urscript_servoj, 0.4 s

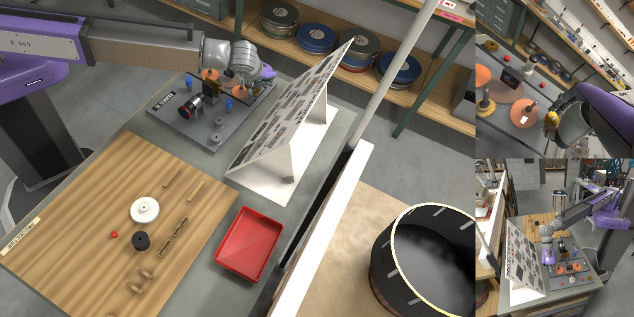R joints -51 87 241 32 -68 -64, 460 662 63, 1 0 -100, -29 96 -1, 22, tips 16 29 122, 23 65 122, 6 66 122, -8 28 65, -17 31 57. Torso joints 662. Base. Camera 1034 111 842, -42 37 -83, 59 80 6
servoj([-0.8875, 1.5210, 0.241, 0.5605, -1.1819, -1.1085])
rq_move(195)
set_thumb([0.016, 0.029, 0.122])
set_index([0.023, 0.065, 0.122])
set_middle([0.006, 0.066, 0.122])
set_ring([-0.008, 0.028, 0.065])
set_little([-0.017, 0.031, 0.057])
set_torso([0.662])
set_base([0.000, 0.000, 0.0000])

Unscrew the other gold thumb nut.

servoj([-0.8680, 1.5230, 0.286, 0.6449, -1.4240, -1.4555])
rq_move(191)
set_thumb([0.015, 0.029, 0.122])
set_index([0.024, 0.067, 0.123])
set_middle([0.006, 0.068, 0.123])
set_ring([-0.008, 0.028, 0.067])
set_little([-0.016, 0.031, 0.058])
set_base([0.000, 0.000, -0.0005])
